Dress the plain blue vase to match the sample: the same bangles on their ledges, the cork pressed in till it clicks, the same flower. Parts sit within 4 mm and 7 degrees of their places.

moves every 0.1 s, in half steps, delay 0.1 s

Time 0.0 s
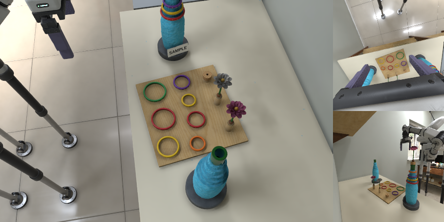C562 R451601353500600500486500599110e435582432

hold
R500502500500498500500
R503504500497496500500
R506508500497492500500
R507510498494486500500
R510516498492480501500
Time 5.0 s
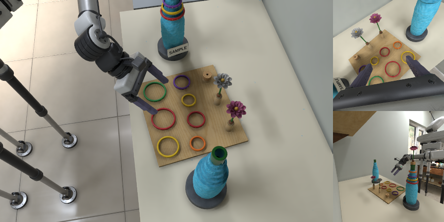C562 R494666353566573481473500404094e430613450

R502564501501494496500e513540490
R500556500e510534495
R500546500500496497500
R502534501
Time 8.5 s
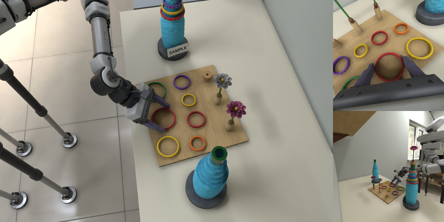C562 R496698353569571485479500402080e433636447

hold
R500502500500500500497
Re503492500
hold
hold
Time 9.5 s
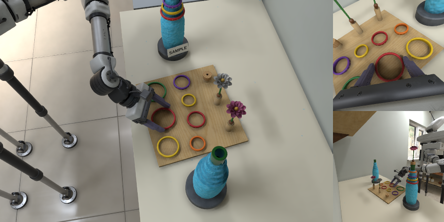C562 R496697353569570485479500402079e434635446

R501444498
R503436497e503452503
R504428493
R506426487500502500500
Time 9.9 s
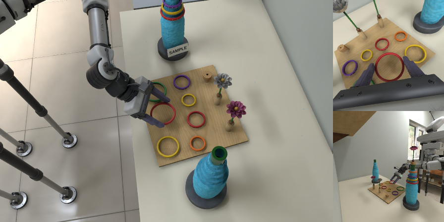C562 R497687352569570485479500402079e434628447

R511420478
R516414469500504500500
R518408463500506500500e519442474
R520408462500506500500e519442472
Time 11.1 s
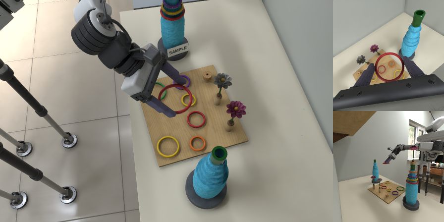C562 R506633333567571479470500405079e443598432

R530436447498504499500
R534450439498506499500
R540466432
R544480424501504498500
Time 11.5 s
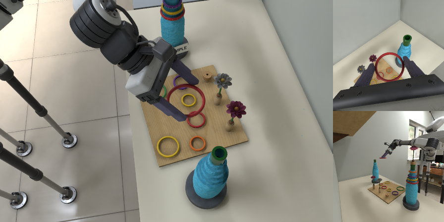C562 R512620322567571477467500406079e447593421

R544492424501504498500
R543498429500504500500
R538502438498504499500
R533504446
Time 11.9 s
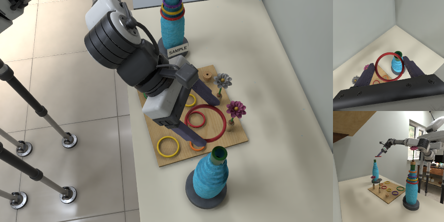C562 R521617307566571475464500407079e454592406

R524508460
R516512472500502500500
R509520487
R504526495
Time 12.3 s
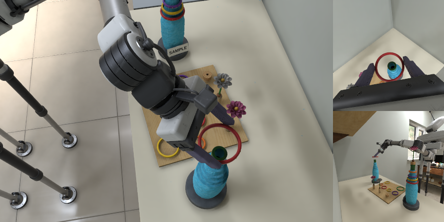C562 R526618298565571474463500407079e456593397

R500524500
R500516500
R500508500
hold
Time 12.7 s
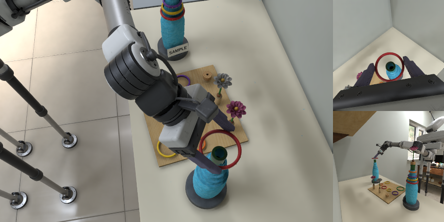C562 R526623297565571474462500407079e457595397

hold
hold
R500506500
R501512498
R501524498
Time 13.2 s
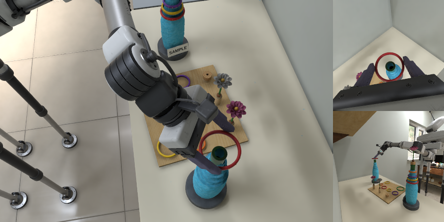C562 R526623297565571474463500407079e457596397

R501534498
R501548498
R501556498
R500560500
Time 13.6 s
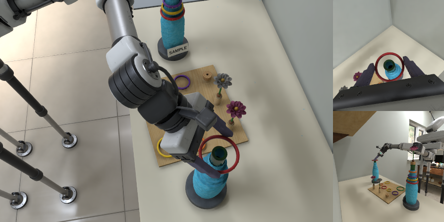C562 R527630297565571474463500407079e458598397

R499560502
R497554500
R498546499
R498536499
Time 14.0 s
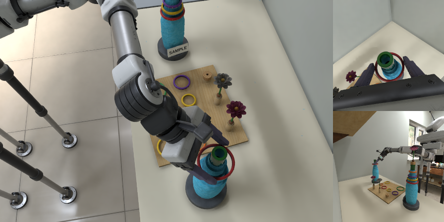C562 R526642297565571474463500407079e459604398

R500530500
R500522500
R500514500
R500506500
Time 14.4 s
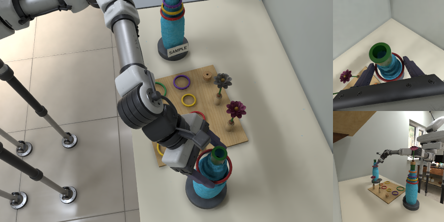C562 R526648297565571474463500407079e460607398

hold
hold
hold
R500502500
R501506498
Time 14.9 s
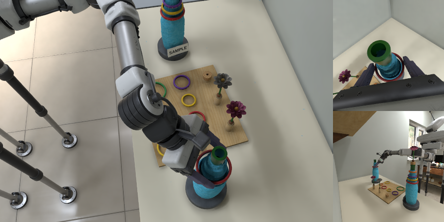C562 R526649297565571474463500407079e460608399

R501512498
R501516498
R500518500
R499518502
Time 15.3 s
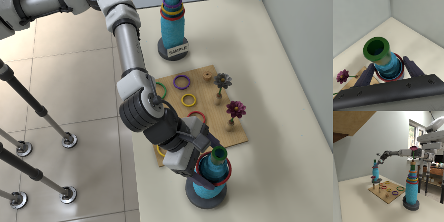C562 R527652297565571474463500407079e460609398

R499518502
R500516500
R501512498
R501508498
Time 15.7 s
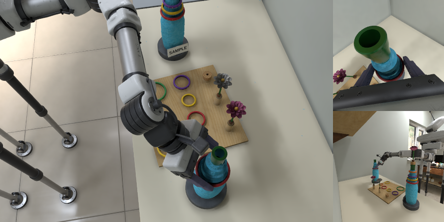C562 R526655297565571473462500407079e460611399

hold
hold
R500502500500500500517
hold
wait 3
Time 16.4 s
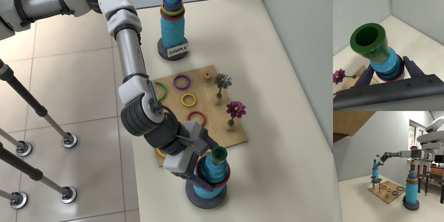C562 R527656297566571473462500407079e461611398

hold
hold
hold
R495498503
R488498505
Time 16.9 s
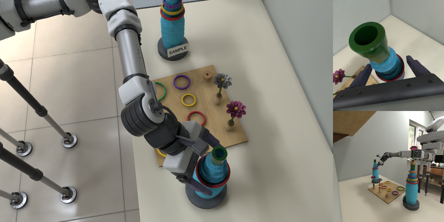C562 R527656297565571473462500407096e461611398

R477498509
R468498512
R457496516e491482526
R451496521e489480528
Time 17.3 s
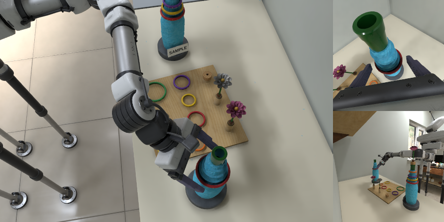C562 R521656299566571473463500407096e460611401

R446498523e490488531
R451502526
R457514529
R466528534500498500497
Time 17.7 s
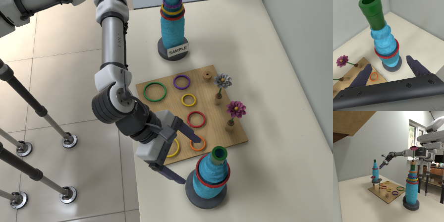C562 R511655304566571473462500407096e458608407

R474546543
R480558548
R481564552502498501496
R483560551
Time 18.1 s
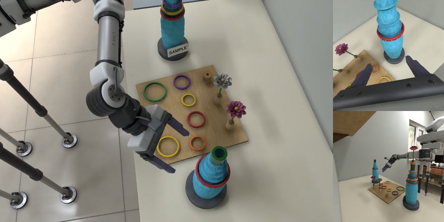C562 R506665313566570474463500407089e455612416

R482558548500498500500
R485554545500498500496e483524535
R486550538e484520534
R487544534500498500500e486518525
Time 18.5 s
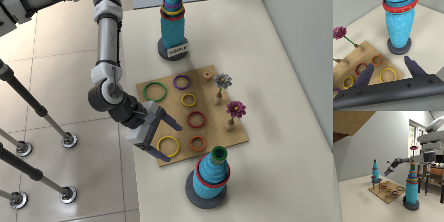C562 R503676322566571475465500406085e452618424

R489542528
R492542522
R495538515
R495540509500500500497
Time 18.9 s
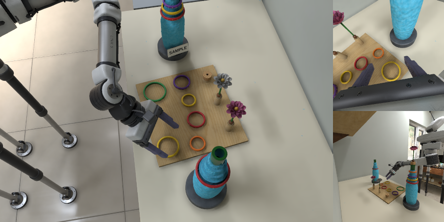C562 R501685327567571476465500406085e449622429

R499540504
R500540503500500500497
R499536502
R499532502
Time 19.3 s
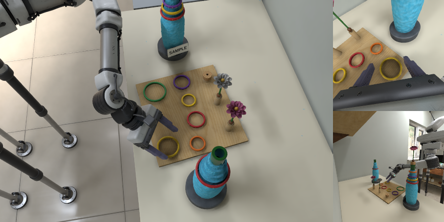C562 R500693328567571476465500406082e449628429

R500526500e502510494
R500520500e502508494
R500514500e501508496
R500510500e500504500
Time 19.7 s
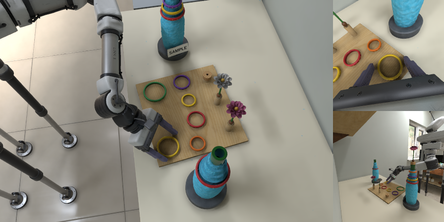C562 R500698328567570476465500406082e449631429

Re500500500
hold
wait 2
R500504500500500503497
hold
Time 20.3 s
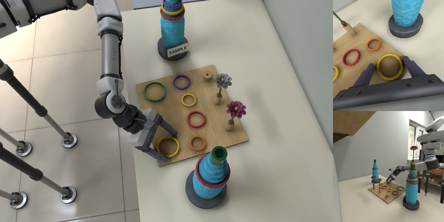C562 R500698328567570475465500406082e449632429

hold
R498504499500500500497
hold
R498504499500500500497
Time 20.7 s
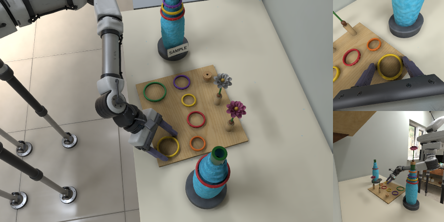C562 R500698328567571476466500406076e449632429

hold
R500504500502500501497
hold
R500504500502500501497
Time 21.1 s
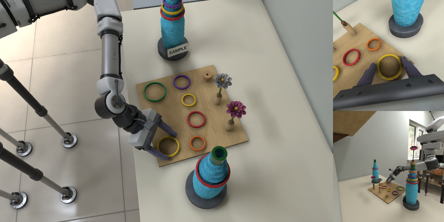C562 R500698328567570476466500406070e449632429

hold
R500504500500500500497
hold
hold
R500498500
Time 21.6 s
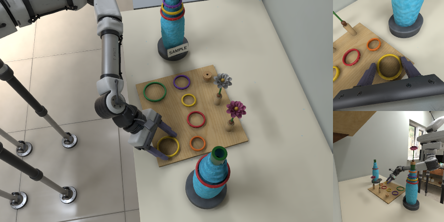C562 R500698328567570476466500406069e449632429

R500490500
R501474498
R500460500
R500446500
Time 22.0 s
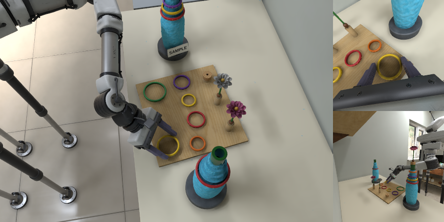C562 R500695328567571476466500406069e449631429

R500438500e500456503
R503432497
R504428495
R508420491
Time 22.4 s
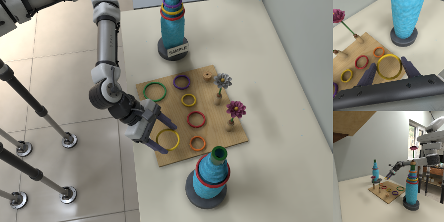C562 R500682328567571476466500406069e449623430

R510412488e500442494
R513406485e500440487
R513404485500502500500e498442487
R513404482e496444489
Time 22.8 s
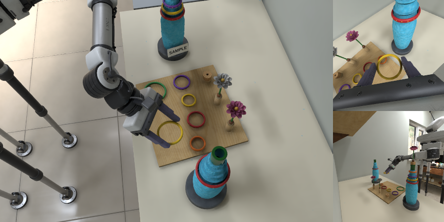C562 R502664325567571476466500406069e449612428

R513404482
R513404482
R513404482500502500500
R511404481
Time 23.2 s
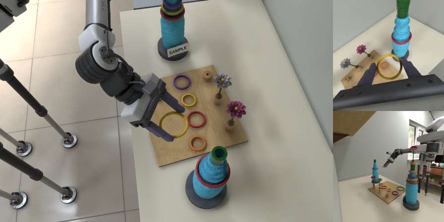C562 R505645322566571475465500406069e448601426

R511404481
R514412478500500500497
R521424476e515496471
R525442471500502500500e521510466
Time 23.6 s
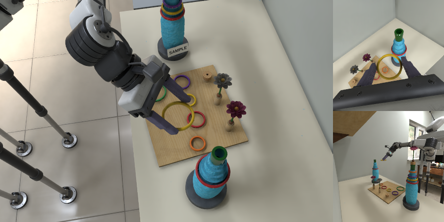C562 R507626318566571475464500407069e448593421

R530460468
R534470463
R537478460
R542488454
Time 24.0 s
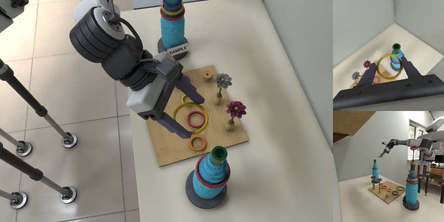C562 R514618311565571474463500407069e451593413

R546496450
R544498451
R541500456
R530508468
